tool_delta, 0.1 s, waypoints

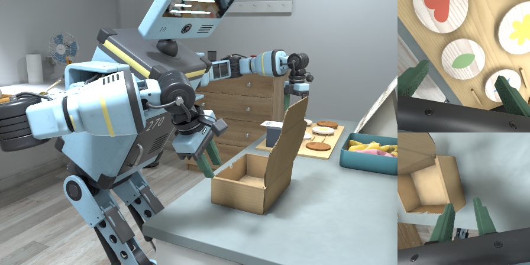R 33 312 842, 37 87 32, -43 47 -77, 30. L 409 355 1635, 1 100 0, 38 0 -92, 106. Base. Camera 447, 0 27 96, 100 -1 0

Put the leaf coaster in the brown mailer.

R501500500499500500500 L497499548500499502499 B500500500
